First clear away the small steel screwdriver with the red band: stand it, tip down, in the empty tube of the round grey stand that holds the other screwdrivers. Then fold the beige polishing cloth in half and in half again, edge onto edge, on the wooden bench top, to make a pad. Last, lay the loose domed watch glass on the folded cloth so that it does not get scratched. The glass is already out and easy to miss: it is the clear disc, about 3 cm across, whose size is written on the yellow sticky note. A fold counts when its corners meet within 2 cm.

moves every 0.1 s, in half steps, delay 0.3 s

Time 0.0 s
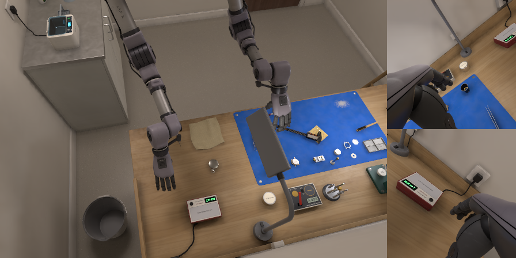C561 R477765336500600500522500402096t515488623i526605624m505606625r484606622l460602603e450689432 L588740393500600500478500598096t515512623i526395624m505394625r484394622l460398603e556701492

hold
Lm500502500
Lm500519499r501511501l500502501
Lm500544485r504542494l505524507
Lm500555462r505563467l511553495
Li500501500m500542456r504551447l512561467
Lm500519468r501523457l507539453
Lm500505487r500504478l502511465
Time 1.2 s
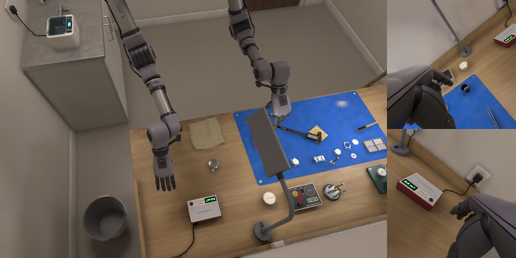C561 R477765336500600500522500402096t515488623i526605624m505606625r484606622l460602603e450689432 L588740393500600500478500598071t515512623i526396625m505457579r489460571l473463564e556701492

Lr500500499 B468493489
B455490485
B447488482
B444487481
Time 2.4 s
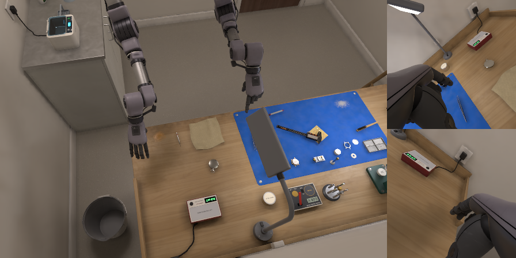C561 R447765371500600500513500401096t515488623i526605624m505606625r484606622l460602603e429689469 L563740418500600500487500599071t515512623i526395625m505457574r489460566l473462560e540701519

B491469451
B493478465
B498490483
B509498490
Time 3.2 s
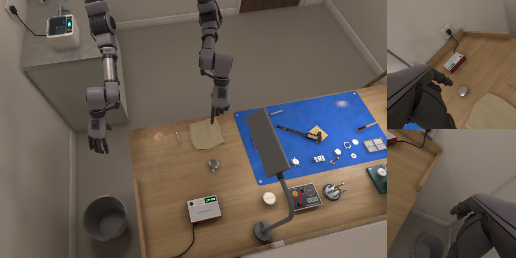C561 R403766376501600500495500400096t515488623i526605624m505606625r484606622l460602603e403689476 L526740400500600500505500600071t515512623i526395625m505457574r489460566l473462560e520701506

B518498487
hold
hold
hold
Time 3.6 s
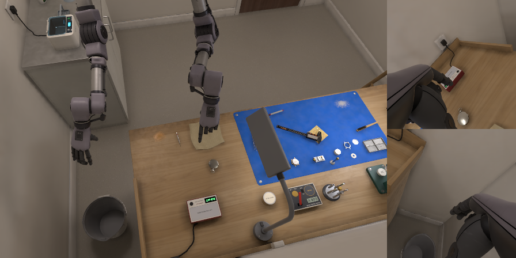C561 R388764362500600500488500401096t515488623i526605624m505606625r484606622l460602603e397689463 L512739378500600500512500599071t515512623i526395625m505457574r489460566l473462560e516701484

hold
hold
R485494503498504499500t500501500i500499500m500499500r500499500 L493496505498506499500t500499500i500501500
R468486508497506498500t500504501i500496501m500496500r500496500l501497502 L483490511497514498500t500496501i500504501
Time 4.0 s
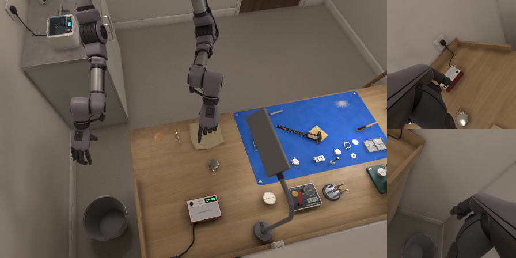C561 R388765363500600500487500401096t515488623i526605624m505606625r484606622l460602603e396689463 L513740379500600500513500599071t515512623i526395625m505457574r489460566l473462560e516701483

R448478515495510497500t500507501i499493501m500492500r501493500l501495503 L471484518495522497500t500493501i499507501
R437470518493512496500t500509501i499491501m500490500r501491500l502492504 L467480523493528496500t500491501i499509501
R423458524491512495500t500510500i499490500m500489500r501490500l502492504 L457476529491534495500t500490500i499510500
R412446531489512496500t500511500i499490500m500489500r501489500l502491503 L449474534490540494500t500490498i499510497
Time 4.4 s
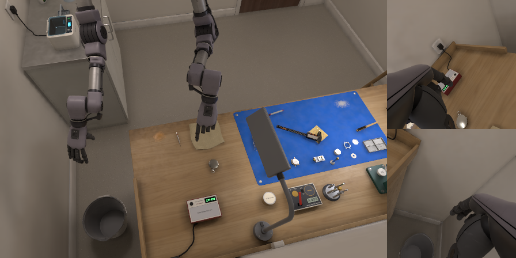C561 R384763364501600498484498401096t515490624i526603625m505604625r484603622l461601604e395690465 L510738380501600498519502598067t515510624i526398625m505457574r489460566l473462560e516701484

R408434538489508496500t500511500i499490500m500489500r501489500l502491502 L440474538488546493500t500489492i499510492
R414426544490504497500t500511500i499490500m500489500r501489500l502491501 L438478541487548495500t500489488i499510488
R421416548489500499500t500511500i499489500m500489500r501489500l502491500 L441484540487546495500t500489486i499510487
R431410554488494500500t500511500i499489500m500489500r501489500l502491500 L447490537489542496500t500490491i499510491
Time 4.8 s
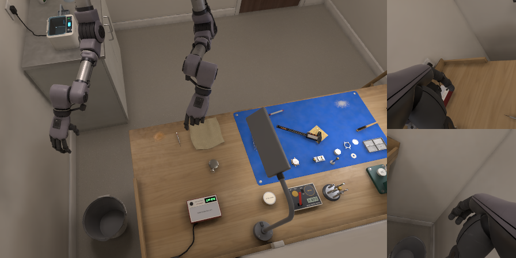C561 R367753370504599490475492403072t515503624i524590626m505590625r485591622l463589609e389697475 L501733386504599490545507589047t515497623i524412624m505457574r489460566l473462560e515702490

R446404557489488503500t500510500i499489500m500489500r501489500l502490500 L453496531489534499500t500490496i499510496
R457396561488482505500t500510500i500495500m500495500r500495500l501495500 L460498526491528500500t500490499i499510499
R474398563492476507500t500502500i500495500m500495500r500495500l501495500 L473500519494520499500t500489500i499510500
R486396566492472510500t500503500r500497500l501497500 L482498513496516500500t500490500i499505500
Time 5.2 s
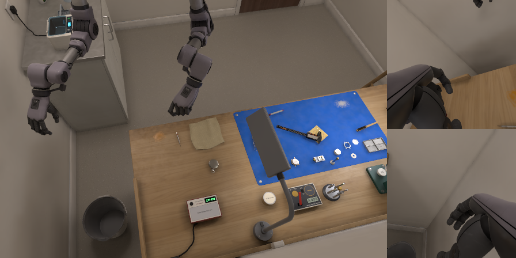C561 R351734380505598482477483404045t515516624i523576626m505576625r487577622l466577609e378702487 L489730394503598479571512569027t515483609i523425610m505457574r489460566l473462560e511703496

R498402565493470512500i500497500m500499500 L490500506i499505500
R509416562498468512500t500509498i500494498m500498499 Lt500505499i500502499
R516430554499470513500t500501500i500499500m500499500 Lt500500497i499509496m500500498r500500498l500500498
R516446545500474512500i500501500 Lt500504500i500501500m500500501r500500501l500500499
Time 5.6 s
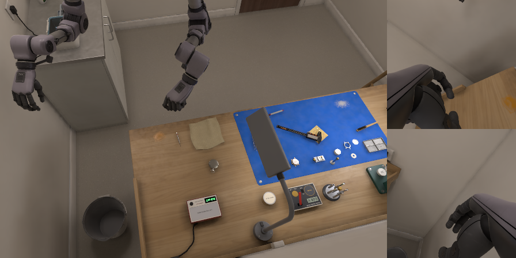C561 R346712394502597475496475403033t515522624i523570626m505570625r487570622l467571609e364703500 L483729398500597474580515557009t515470609i522435610m505457574r489460566l473462560e508704500

R514462537501480507500t500497501 Lt500498500m500500501r500500501l500500501
R509474525502486505500 Lt500500501i500498502m500500501r500500501l500500501
R505486512 Lt501493498i500506498m500500498r500500498l500500499
R502496501500498500500 Lt500499500i500499500m500499500r500500499l500500499
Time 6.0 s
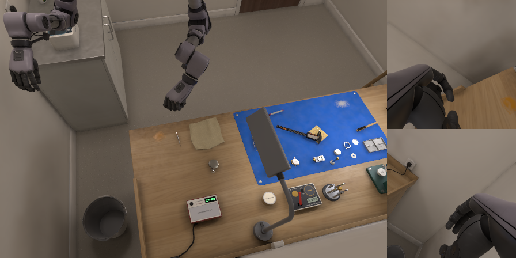C561 R349699405497597474518475405029t515525624i522569625m505569625r487570622l467571609e352701508 L483729398500597475580515557008t515472608i522441608m505457574r489460566l473462559e508704500

Lt500498501i500498501m500500501l500500501
Lm500500501r500500501l500500501
R500502500
R500506500 L500504500
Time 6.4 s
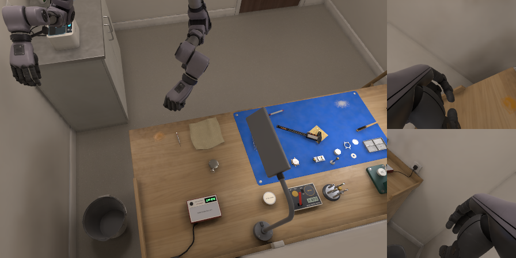C561 R350696408497597474523476406030t515524624i522569625m505569625r487570622l467571609e347699510 L483729398500597475580515558005t516469607i522441608m505456574r489460565l473462559e508704500

R500514500e500514500 L499514502e500514500
R500524500e499528497 L499526502e500528500
R500534500e499538497 L500534500e501540498
R500542500e502542501 L500542500e500542500
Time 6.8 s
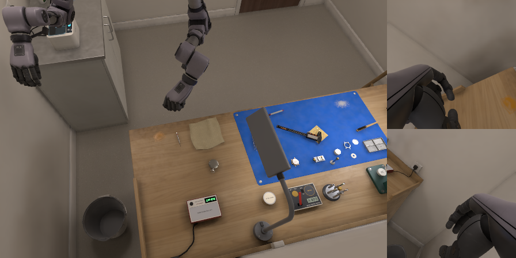C561 R350697407497597474523476406030t515524624i522569625m505569625r487570622l467571609e347699510 L483730398500597475580515557006t516468609i522438610m505456574r489460566l473462560e508704500

R500552500e504544505 L500550500e499542502
R500556500e506546506 L500556500e498544503
R500546500e503544502 L500546500e500542500
R500540500e500542500 L500540500e500542500
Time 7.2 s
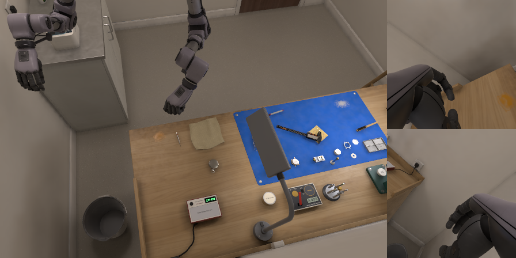C561 R350705407497597474523476406030t515524624i522569625m505569625r487570622l467571609e347706510 L483738398500597475580515557006t516468609i522438610m505456574r489460566l473462560e508711500

R500542500e500542500 L500542500e500544500
R500544500e500542500 L500544500e500542500
R500540500e500542500 L500540500e500542500
R500540500e500542500 L500540500e500542500
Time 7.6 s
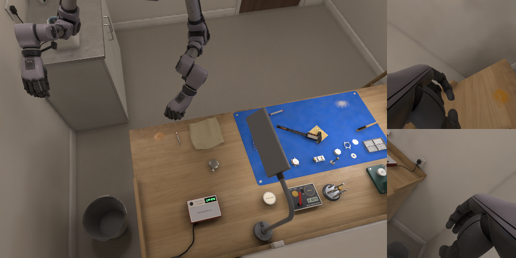C561 R350715407497597474523476406030t515524624i522569625m505569625r487570622l467571609e348716511 L483749398500597475580515558006t516468609i522438610m505456574r489460566l473462560e508720500

R500544500e500544500 L500544500e500542500
R500542500e500542500 L500542500e500542500
R500542500e500542500 L500542500e500542500
R500538500e498540499 L500538500e500540500
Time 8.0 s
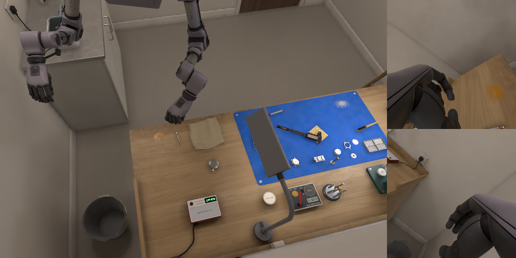C561 R350724407497597474523476406030t515524624i522569625m505569625r487570622l467571609e348725511 L483758398500597475580515558006t516468609i522438610m505456574r489460566l473462560e508729500

R500540500e500542500 L500540500e500542500
R500540500e500544500 L500542500e500542500
R500542500e500542500 L500542500e500542500
R500544500e502544501 L500544500e500542500
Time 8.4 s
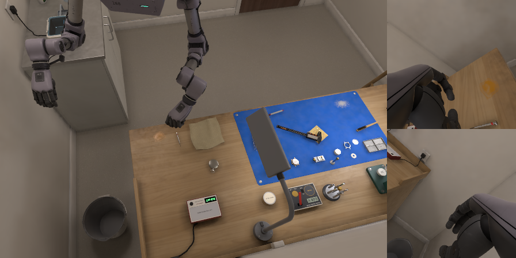C561 R350733407497597474523476406030t515524624i522569625m505569625r487570622l467571609e348734511 L483766398500597475580515558006t516468609i522438610m505456574r489460566l473462560e508738500

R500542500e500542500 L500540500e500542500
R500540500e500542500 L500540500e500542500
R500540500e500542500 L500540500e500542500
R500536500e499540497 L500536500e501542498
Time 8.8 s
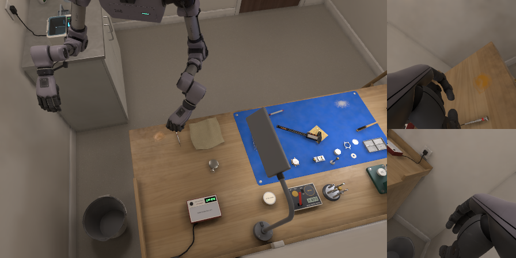C561 R350743407497597474523476406030t515524624i522569625m505569625r487570622l467571609e348743511 L483776398500597475580515558006t516468609i522438610m505456574r489460566l473462560e508747500

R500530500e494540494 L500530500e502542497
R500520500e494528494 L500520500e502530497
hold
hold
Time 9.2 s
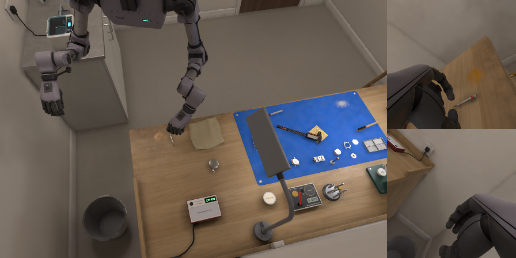C561 R350751407497597474523476406030t515524624i522569625m505569625r487570622l467571609e348752511 L483784398500597475580515558006t516468609i522438610m505456574r489460566l473462560e508756500

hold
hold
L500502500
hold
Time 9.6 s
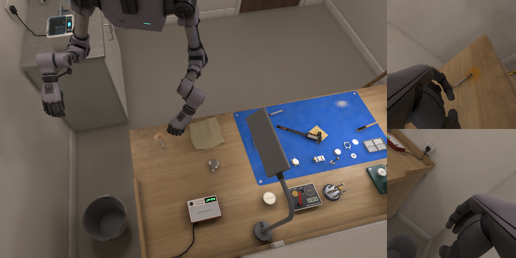C561 R350752407497597474523476406030t515524624i522569625m505569625r487570622l467571609e347755510 L483785398500597475580515558006t516468609i522438610m505456574r489460566l473462560e508760500

B503492500
B508478500
B514464500
B517456500
B517457500
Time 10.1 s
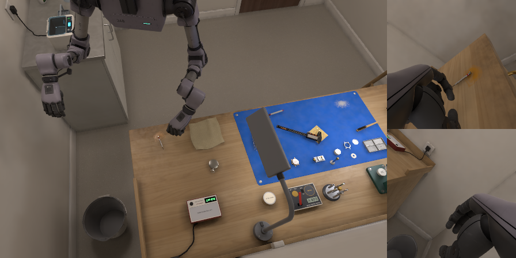C561 R349753407497597475523476406030t515524624i522569625m505569625r487570622l467571609e346755510 L482785398500597475580515558006t516468609i522438610m505456574r489460566l473462560e507760500

B513467500
B507483500
hold
hold
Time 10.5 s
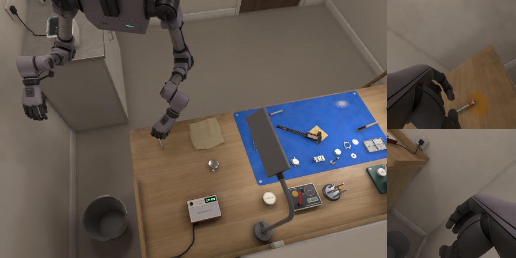C561 R329752402497597474523476406030t515524624i522569625m505569625r487570622l467571609e329755506 L462786393500597474580515558006t516468609i522438610m505456574r489460566l473462560e490760496

hold
hold
hold
hold
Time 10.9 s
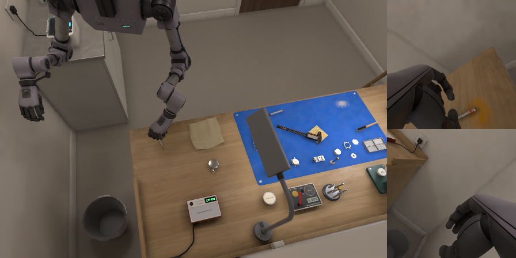C561 R328752402497597474523476406030t515524624i522569625m505569625r487570622l467571609e324755504 L460785392500597475580515558006t516468609i522438610m505456574r489460566l473462560e485760494

hold
L500502500500496500500
L498506499500490500500
L498510499500488500500
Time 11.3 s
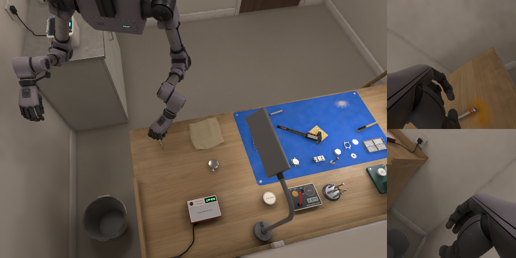C561 R328752402497597474523476406030t515524624i522569625m505569625r487570622l467571609e325755505 L460785392500597475580515558006t516468609i522438610m505456574r489460566l473462560e486760494

L500512500500488500500
L500512500500492500500
L500512500500496500500
L500512500
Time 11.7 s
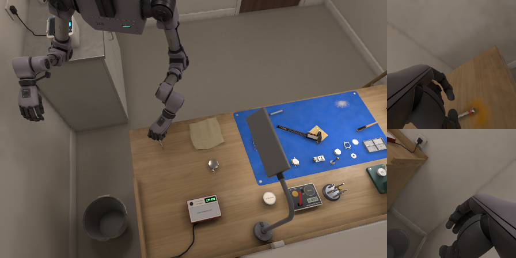C561 R327752402497597474523476406030t515524624i522569625m505569625r487570622l467571609e324755505 L460787392502597475576515563006t516468609i522438610m505456574r489460566l473462560e483760495

L500512500
L500512500
L500510500
L500510500
